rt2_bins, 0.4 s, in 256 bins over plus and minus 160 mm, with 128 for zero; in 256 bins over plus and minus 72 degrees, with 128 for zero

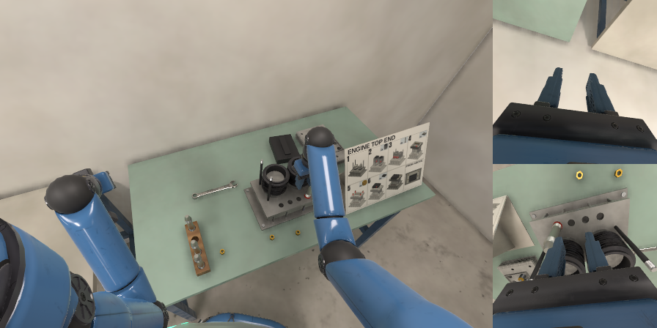R 595 -114 225, 1 0 -100, -47 88 -1, 34. L 393 479 368, 51 43 -74, -64 77 0, 40. Base. Camera 105 12 924, 61 10 -79, 17 -99 0

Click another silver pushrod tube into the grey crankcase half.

0 90 185 122 128 128 120 163 128 128 128 128 128 128 147 128 128 128
